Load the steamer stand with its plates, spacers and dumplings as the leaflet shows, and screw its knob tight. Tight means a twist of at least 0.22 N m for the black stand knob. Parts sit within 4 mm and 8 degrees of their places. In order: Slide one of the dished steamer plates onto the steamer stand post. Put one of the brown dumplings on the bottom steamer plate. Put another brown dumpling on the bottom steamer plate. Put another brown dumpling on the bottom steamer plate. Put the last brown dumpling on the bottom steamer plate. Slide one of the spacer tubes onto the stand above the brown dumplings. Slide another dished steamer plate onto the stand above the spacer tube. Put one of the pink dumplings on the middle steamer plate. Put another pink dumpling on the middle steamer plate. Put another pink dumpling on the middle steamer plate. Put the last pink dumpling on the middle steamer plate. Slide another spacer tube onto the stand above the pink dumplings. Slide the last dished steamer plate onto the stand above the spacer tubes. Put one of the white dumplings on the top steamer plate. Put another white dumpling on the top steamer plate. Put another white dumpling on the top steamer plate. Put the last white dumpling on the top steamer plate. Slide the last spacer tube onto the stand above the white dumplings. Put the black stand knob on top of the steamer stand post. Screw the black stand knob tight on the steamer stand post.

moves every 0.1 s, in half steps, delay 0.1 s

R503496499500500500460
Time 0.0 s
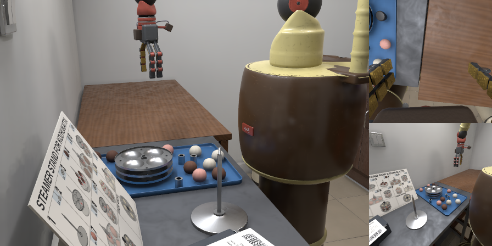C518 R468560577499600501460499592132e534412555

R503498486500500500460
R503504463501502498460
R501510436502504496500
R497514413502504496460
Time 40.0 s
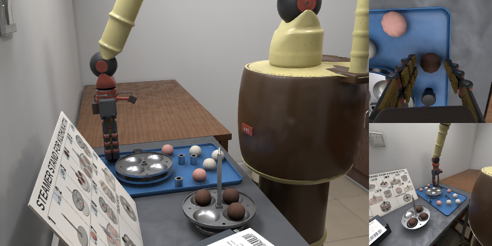C518 R439612524500600501477499597054e496454528

hold
hold
hold
hold
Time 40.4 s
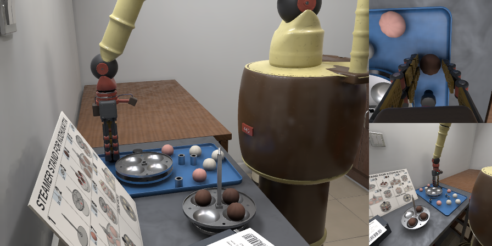C518 R439613524499600501477499597040e496455529

R503498499500500500495
hold
hold
R503476499
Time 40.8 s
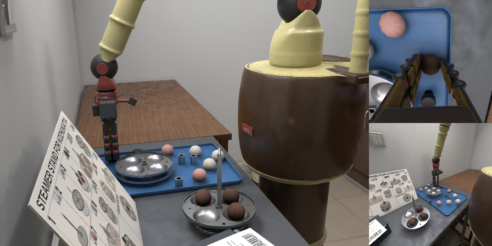C518 R439613524499600501477499597039e496455529

R506452496
R517430480
R531424460
R545434438
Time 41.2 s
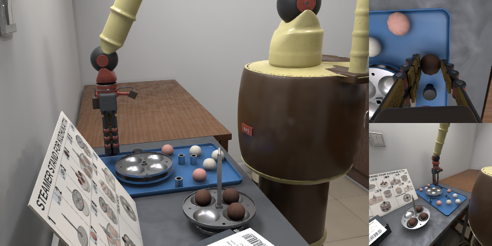C518 R440605522499600500477499597039e500448528

R557450423
R560470416
R559482415
R562490417
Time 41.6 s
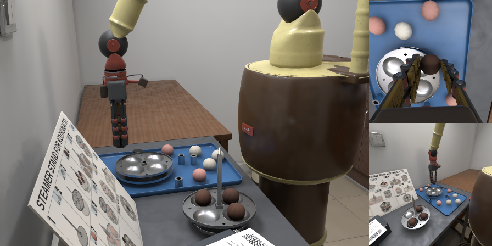C518 R451594508498600501477499597039e509437519

R562490417
R564492414
R566494410
R565494412
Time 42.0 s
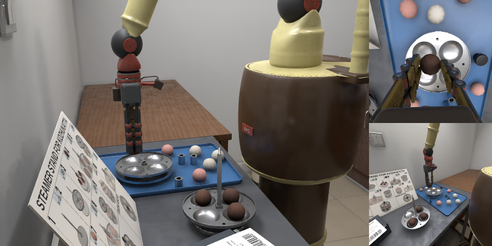C518 R464593490499600501477498597039e516433508

R564494414
R564492414
R566490414
R567488417
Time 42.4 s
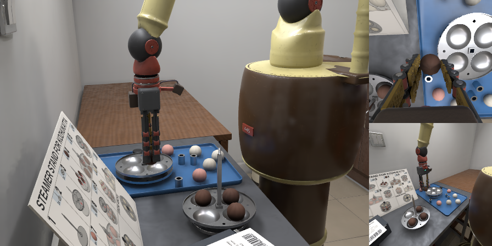C518 R478592471499600501477498597039e524432497

R564488418
R564488418
R566492419
R565500421
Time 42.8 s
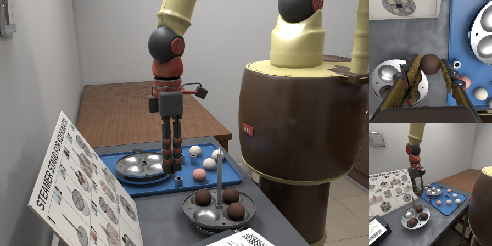C518 R492590453499600502477498597039e533430487

R562510422
R557528423
R550542431
R539556450
